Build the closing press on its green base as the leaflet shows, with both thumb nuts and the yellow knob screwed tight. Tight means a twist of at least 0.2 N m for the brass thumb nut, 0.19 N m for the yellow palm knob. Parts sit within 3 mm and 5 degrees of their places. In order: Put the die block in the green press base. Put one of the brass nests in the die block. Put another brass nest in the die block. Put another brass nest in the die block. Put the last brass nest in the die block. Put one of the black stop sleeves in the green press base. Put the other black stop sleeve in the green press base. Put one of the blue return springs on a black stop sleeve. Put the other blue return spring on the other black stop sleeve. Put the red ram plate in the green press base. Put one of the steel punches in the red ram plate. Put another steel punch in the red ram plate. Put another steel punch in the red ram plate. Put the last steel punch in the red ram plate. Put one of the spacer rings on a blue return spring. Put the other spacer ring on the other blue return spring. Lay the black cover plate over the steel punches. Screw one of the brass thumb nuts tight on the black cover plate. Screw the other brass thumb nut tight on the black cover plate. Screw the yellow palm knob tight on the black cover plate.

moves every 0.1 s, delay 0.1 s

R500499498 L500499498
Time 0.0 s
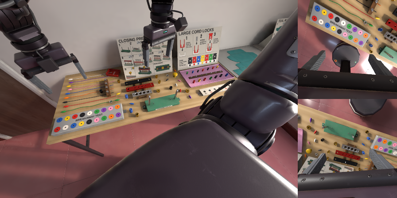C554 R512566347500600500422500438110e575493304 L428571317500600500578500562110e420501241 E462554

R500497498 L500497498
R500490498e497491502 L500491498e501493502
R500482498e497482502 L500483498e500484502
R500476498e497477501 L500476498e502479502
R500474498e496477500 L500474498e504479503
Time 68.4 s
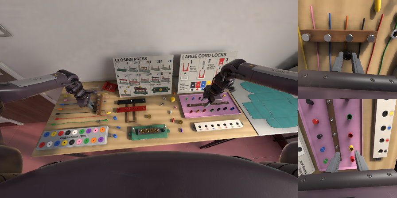C557 R596650338500600500508500400037e622547276 L397666343500600500509500400021e389556282 E498556

L508461494
L521469487
L535481478e496490493
L546487472e497494495
L552489470e500496499
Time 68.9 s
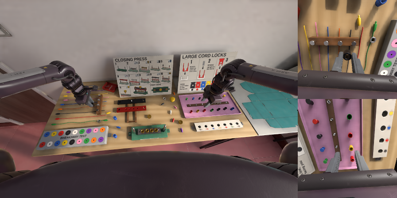C557 R596650338500600500508500400037e622548277 L409651337500600500509500400021e384548275 E498556

Re498499503 L553489469
L553488468
L553489468
L553490468
L553489469
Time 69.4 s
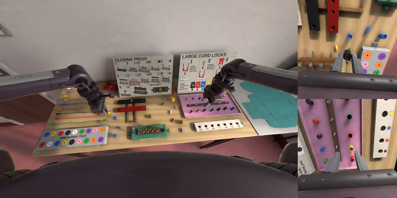C557 R596650338500600500508500400037e621547277 L438645320500600500509500400021e385546276 E498556

L553489468
L553489468500501500500e527495529
L553489469e534493532
L550489470e538488531
L545492472e541489528
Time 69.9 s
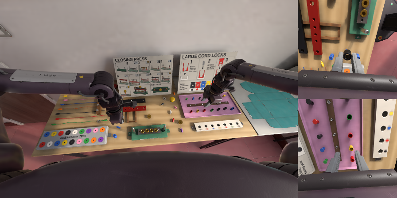C557 R596650338500600500508500400037e621547277 L467640303500600500508500400021e397544290 E498556

L533496479e532496520
L522500486e522502513
L509501492
hold
L499500499
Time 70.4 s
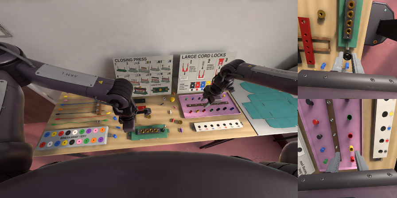C557 R595651338500600500508500400037e621547277 L480639295500600500508500400021e412543300 E498556

hold
hold
L499500499
L499502499
L498503499
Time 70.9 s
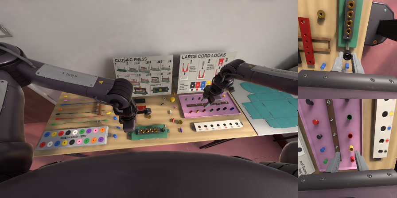C557 R595651338500600500508500400037e621547277 L480639295500600500508500400021e412543300 E498556

L498504499
L499505499
L500505499
L499504499
L499504499
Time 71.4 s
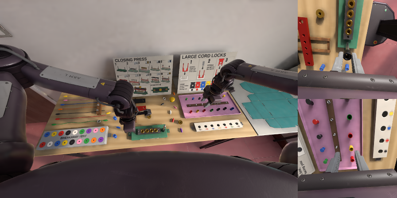C557 R595651338500600500508500400037e621547277 L480642295500600500508500400021e413544300 E498556

L499504499
L499504499
L499504499
L499504499
L499503499
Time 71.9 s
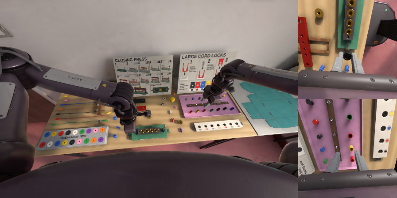C557 R595651338500600500508500400037e621547277 L480645295500600500508500400021e413546300 E498556

L499502499
hold
hold
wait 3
L498499500
hold
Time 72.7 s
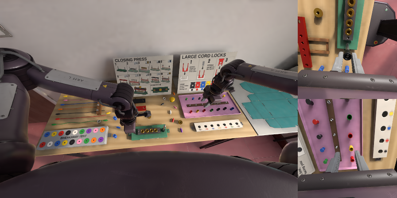C557 R595651338500600500508500400037e621547277 L480646295500600500508500400021e413547301 E498556

hold
Re500505500 L498508500
L498516500
L498523500
L499527500
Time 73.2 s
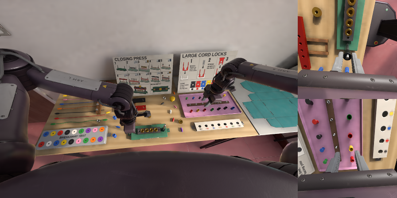C557 R595649338500600500508500400037e621546277 L480647295500600500508500400021e413548301 E498556

L499530500
L498528500
L498522500e505511501
L498515500500500500514
L498508499500500500513
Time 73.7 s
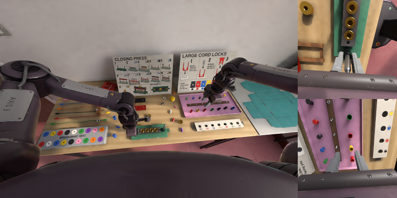C557 R595649338500600500508500400037e621546277 L480662295500600500508500400021e415557301 E498556

L498503500501500500500
hold
hold
L500499498
hold
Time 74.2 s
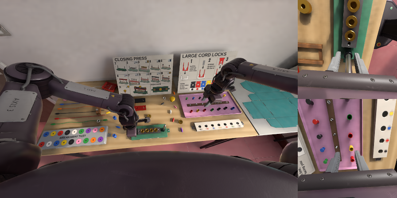C557 R595649338500600500508500400037e621546277 L479664295500600500508500400034e415558301 E498556

hold
hold
hold
L498490500
L495481502
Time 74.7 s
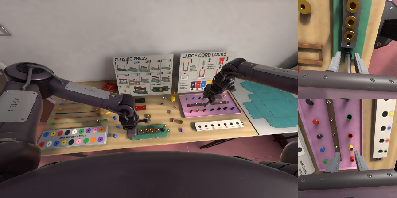C557 R595649338500600500508500400037e621546277 L479664295500600500508500400034e416558301 E498556

L487481507
L477487513500500500505
L466493522
L458498528e470489482
L454499531e473490481
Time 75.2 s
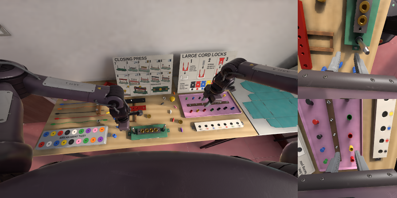C557 R595649338500600500508500400037e621546277 L468656303500600500508500400034e405552296 E498556

L455498530500500500505e476493481
L458499527500499500505e481494483
L463499524500499500505
L472499518500500500496
L482499512
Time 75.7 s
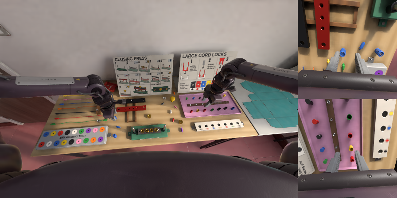C557 R596649338500600500508500400037e621546277 L446656319500600500509500400039e393547286 E498556

L491499505
L497499501
hold
hold
hold
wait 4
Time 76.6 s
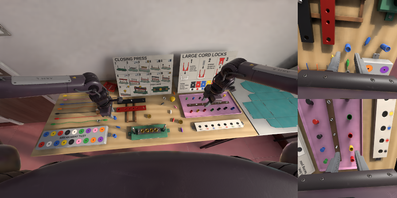C557 R596649338500600500508500400037e621546277 L443656321500600500509500400035e391547284 E498556

hold
L501507498
L502515498
L501522498
L500524498e505520504
L500521498
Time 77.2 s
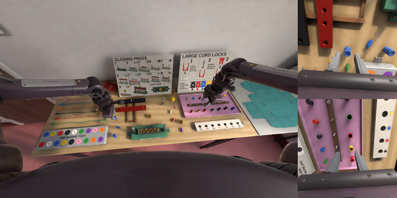C557 R596649338500600500508500400037e621546277 L443663321500600499509499400035e393550286 E498556

L499514499
L499506499501500500500
L500501499
hold
L499500499500500500466
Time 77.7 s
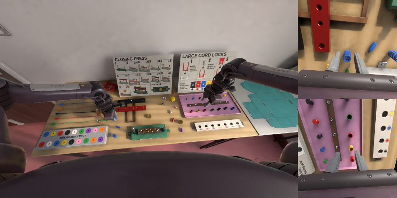C557 R596649338500600500508500400037e621546277 L444669321500600500509500400035e394555287 E498556

L499500499
hold
hold
hold
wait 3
L499486499
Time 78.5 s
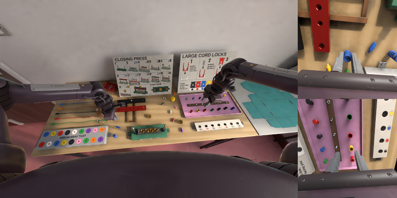C557 R596649338500600500508500400037e621546277 L443669321500600500509500400019e394556287 E498556

L500472499
L504463498
L510461496
L525469492
L542480489e522494521
